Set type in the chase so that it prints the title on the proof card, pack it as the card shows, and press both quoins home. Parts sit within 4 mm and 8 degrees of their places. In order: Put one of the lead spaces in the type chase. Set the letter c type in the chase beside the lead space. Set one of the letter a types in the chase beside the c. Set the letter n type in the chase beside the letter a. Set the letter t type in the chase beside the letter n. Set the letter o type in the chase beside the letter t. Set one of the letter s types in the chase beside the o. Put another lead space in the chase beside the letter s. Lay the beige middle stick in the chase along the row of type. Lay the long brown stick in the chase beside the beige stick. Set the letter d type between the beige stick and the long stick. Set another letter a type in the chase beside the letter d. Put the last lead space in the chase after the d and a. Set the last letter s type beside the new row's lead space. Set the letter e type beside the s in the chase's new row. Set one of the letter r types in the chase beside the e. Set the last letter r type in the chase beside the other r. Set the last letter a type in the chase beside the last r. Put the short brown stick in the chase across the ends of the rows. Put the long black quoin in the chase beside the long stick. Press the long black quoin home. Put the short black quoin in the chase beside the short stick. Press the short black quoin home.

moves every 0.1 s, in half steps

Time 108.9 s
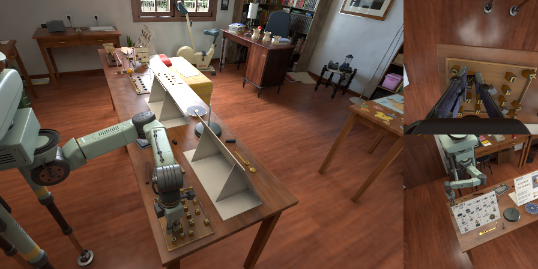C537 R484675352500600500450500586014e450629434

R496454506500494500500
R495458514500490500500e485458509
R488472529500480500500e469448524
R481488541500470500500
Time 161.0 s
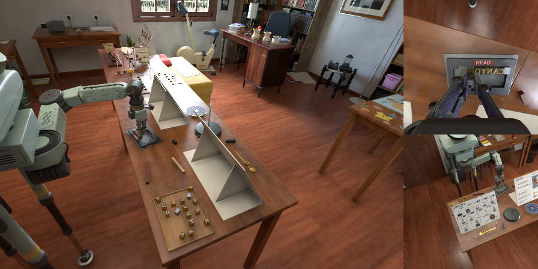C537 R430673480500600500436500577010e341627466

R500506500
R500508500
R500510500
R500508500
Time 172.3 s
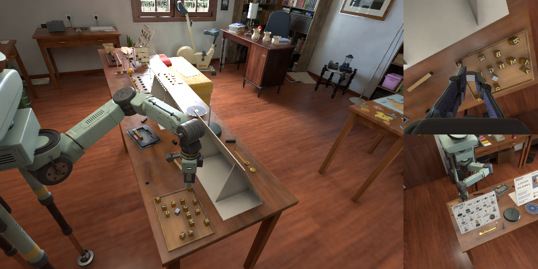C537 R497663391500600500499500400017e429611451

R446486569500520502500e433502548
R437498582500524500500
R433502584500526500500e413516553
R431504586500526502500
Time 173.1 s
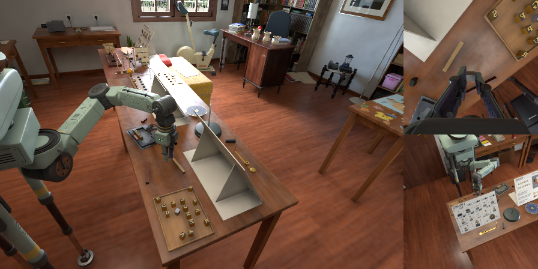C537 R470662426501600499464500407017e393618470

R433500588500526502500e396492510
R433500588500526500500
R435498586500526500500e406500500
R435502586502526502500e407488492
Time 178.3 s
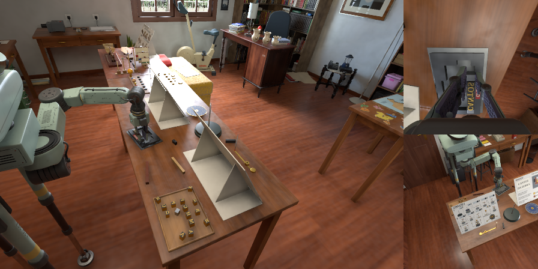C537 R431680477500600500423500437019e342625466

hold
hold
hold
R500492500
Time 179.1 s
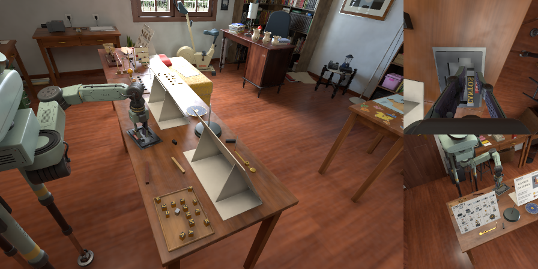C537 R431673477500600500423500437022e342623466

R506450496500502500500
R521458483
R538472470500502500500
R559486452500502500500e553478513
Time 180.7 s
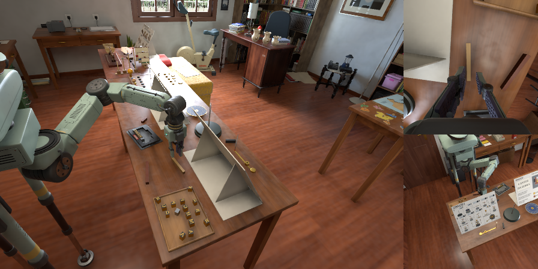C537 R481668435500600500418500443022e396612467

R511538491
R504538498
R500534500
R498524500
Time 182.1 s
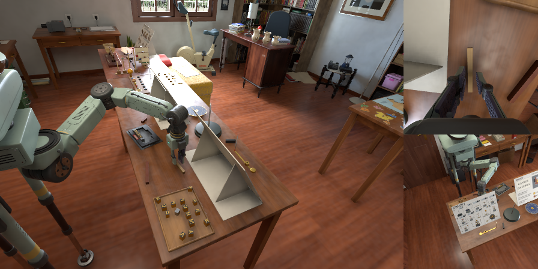C537 R483677435499600500418500443022e399617468

R502508502
R500510500
R500510500e500498500
R500510500
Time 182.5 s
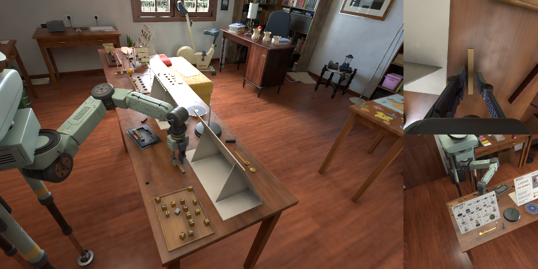C537 R483679435500600500418500442022e399617468

R500508500
R500508500
R500508500
R500510500
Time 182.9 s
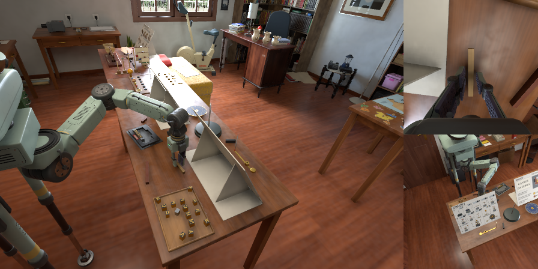C537 R483681435500600500418500442023e399618468

R500510500
R500508500
hold
R500502500
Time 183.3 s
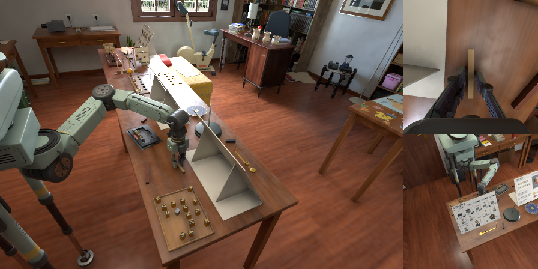C537 R483683435500600500418500442022e399619468

R500502500
hold
hold
hold
R500500500500500500486
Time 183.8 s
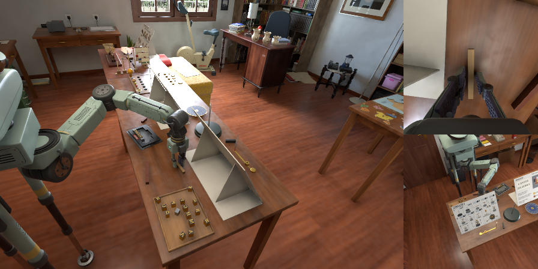C537 R483683435500600500418500442022e399619468

hold
hold
hold
hold
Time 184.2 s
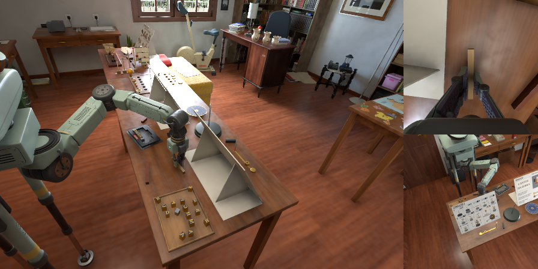C537 R483683435500600500418500442011e399619468

R500500500500500500496
hold
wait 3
R500492500
R500484500
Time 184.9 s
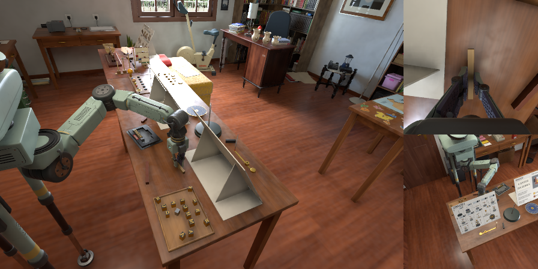C537 R483682435500600500418500442011e399619468

R500472500
R500464500e498480494
R500452500
R500444502
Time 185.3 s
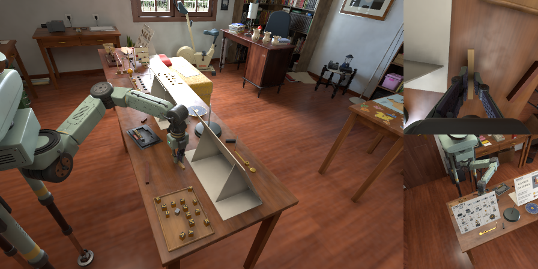C537 R483675435500600500418500442011e399615467

R498434504e493470490
R491436511
R470454532
R449476553500498500500e437492512
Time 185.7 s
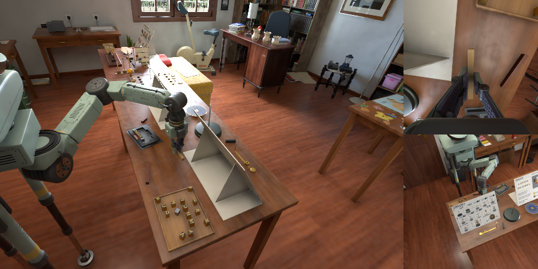C537 R480662438500600500418500442011e395610466

R434494570
R427498579500498500500e413508513
R425500581500498502500
R425500579500496502500e418510503
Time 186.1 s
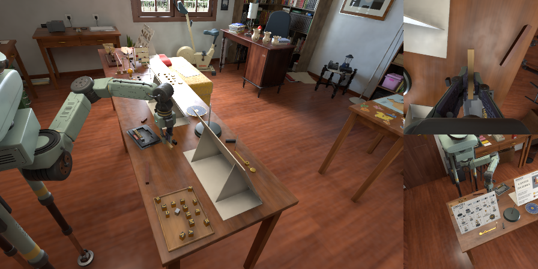C537 R465661454500600500419500441011e377612469

R427502579
R429500579500498500500e426510497
R429498579500498500500
R427498579500496502500
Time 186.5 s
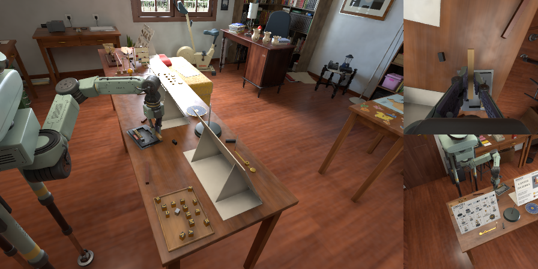C537 R450661470501600500421500439011e360614469

R427500577e439510490
R430502572502498502500
R438504566502496500500
R447510557e461510490
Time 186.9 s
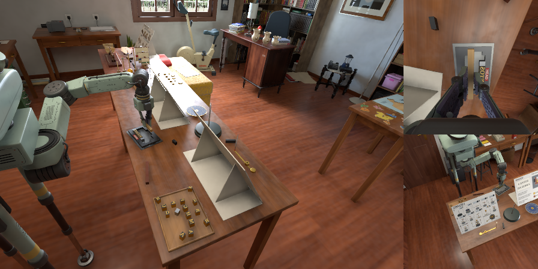C537 R435662486500600500422500438011e349618467

R462524540
R477536523
R491546509
R498548502
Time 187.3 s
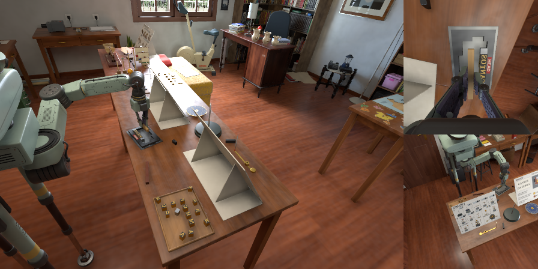C537 R430669492500600500422500437011e344622466

R500540500e498516502
R502534500
R500524500
R500516500
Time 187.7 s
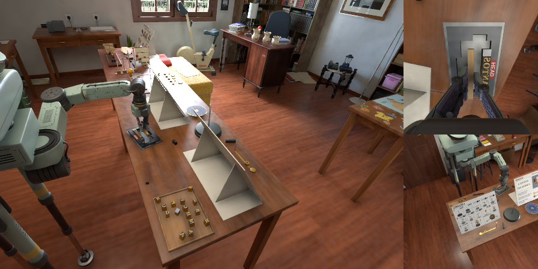C537 R430676492500600500422500437011e344625467

hold
R500502500
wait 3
R500502500
R500504498
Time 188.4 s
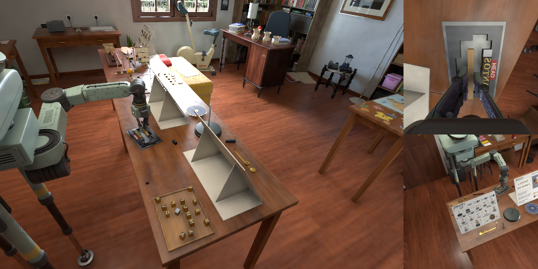C537 R430677492500600500422500437011e343626467

R500506498
R500508500500498502500
R500508500
R500510500500500500500
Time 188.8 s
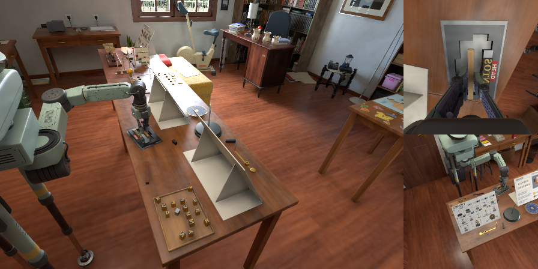C537 R430679492499600500423499436011e344626467

R500510500
R500510500
R500508500
R500506500
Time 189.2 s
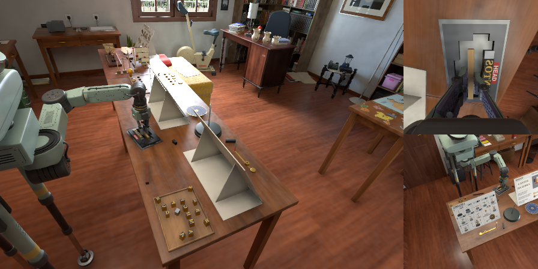C537 R430681492500600500423500437011e343628467

R498504500
R498504500
R498502502
hold
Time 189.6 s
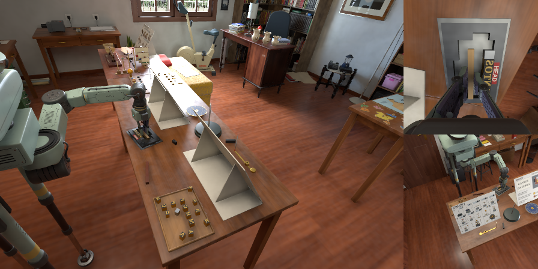C537 R429681492500600500423500437011e343628467

hold
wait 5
R498502500
R498502500500500500514
R498502500500500500505
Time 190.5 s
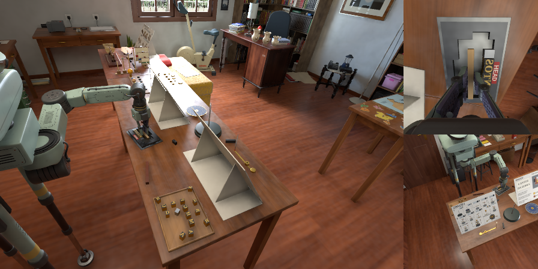C537 R429681492500600500423500437012e343628467

hold
hold
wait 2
R500496500
R500492500
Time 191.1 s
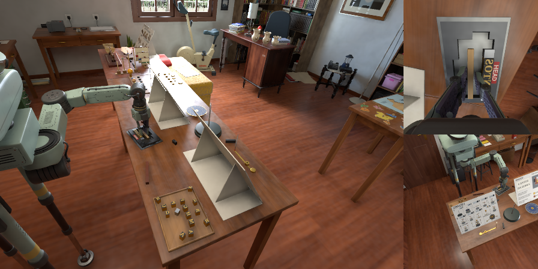C537 R429681492500600500423500437016e343628467

R500488500e500486498
R500486500
R500484500
R502488500500500500493
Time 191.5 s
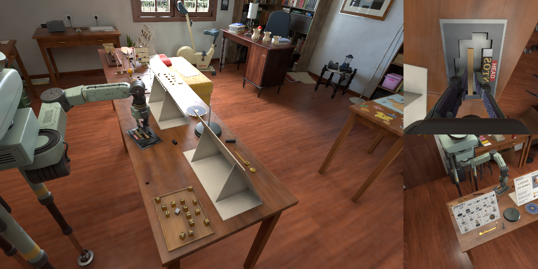C537 R429679492500600500423500437016e343626467

R508492504
R514498507500500500485
R519502509
R520504507
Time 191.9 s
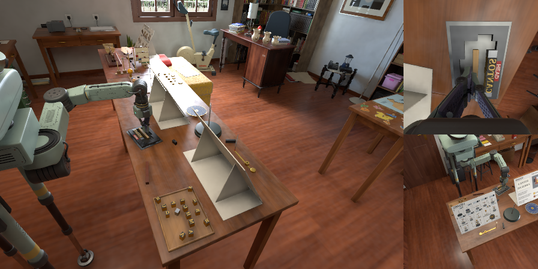C537 R432678493500600500423500437000e346626468

R516504505
R510504503
hold
hold
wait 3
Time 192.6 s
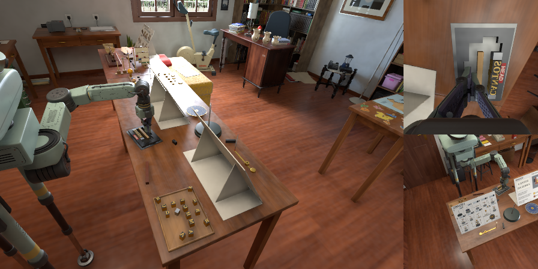C537 R434679494500600500423500437000e348626469

R500502502
R500504502500500498500
R500506500
R500508500
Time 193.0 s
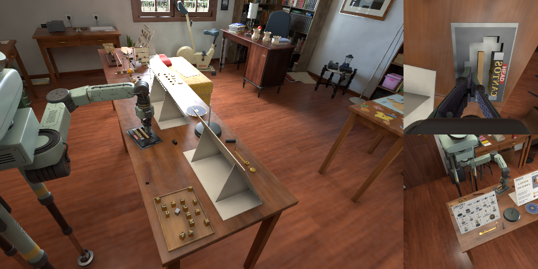C537 R434679494501600500423501437000e347627469

R500510500
R500512500
R500510500
R500506500
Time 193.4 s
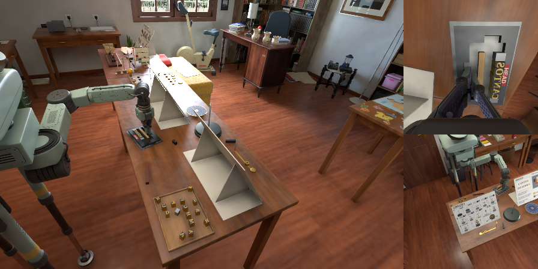C537 R434682494501600500423500437000e347628469

hold
R498502498
R496502496
R494500494
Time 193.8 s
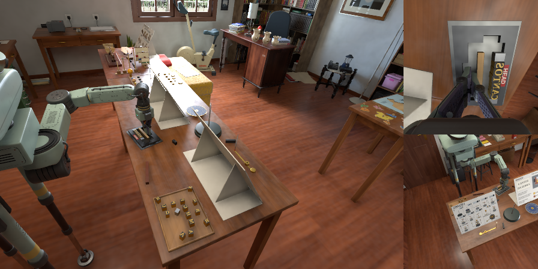C537 R433682494501600500423501437000e347629469

R494500494e492492495
R492500495
R492500496
R492498496
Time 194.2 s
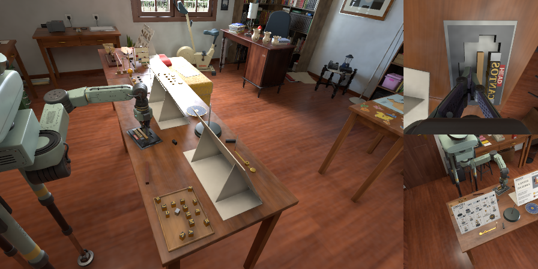C537 R432682493501600500423501437000e345628468

R492500496
R492500496
R494500496
hold
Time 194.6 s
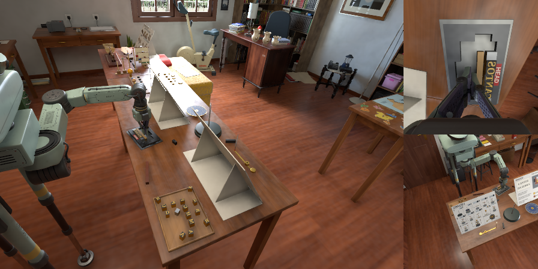C537 R430682492501600500423501437000e343628467

R498500498
hold
R498500498
R498502498
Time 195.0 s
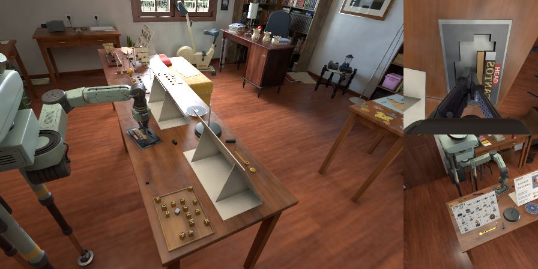C537 R430682492501600500423501437000e343628467

hold
R498500500
hold
R498498498
